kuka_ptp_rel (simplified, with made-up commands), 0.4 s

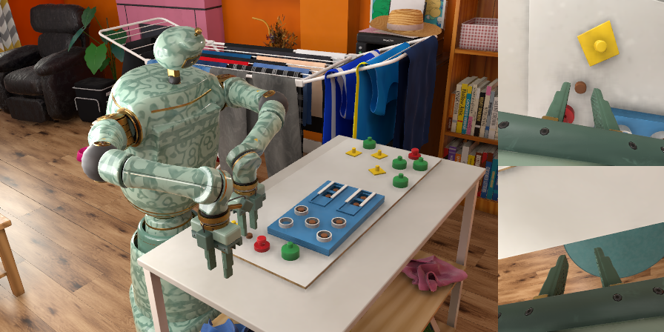R joints 119 43 -108 65 -110 104 -102, 643 -360 106, 0 0 -100, 100 -1 0, 41. L joints 112 -13 -105 63 130 -93 102, 519 -122 40, 0 0 -100, 0 100 0, 33. Torso joints 185. Base. Camera 1309 -978 786, -60 67 -43, 76 65 -6

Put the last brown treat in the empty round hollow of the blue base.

R: PTP_REL {A1 -0.03, A2 -0.03, A3 0.00, A4 -0.07, A5 0.01, A6 -0.01, A7 -0.03}
L: PTP_REL {A1 -1.48, A2 -0.33, A3 -0.55, A4 -0.62, A5 -1.45, A6 1.01, A7 -0.50}
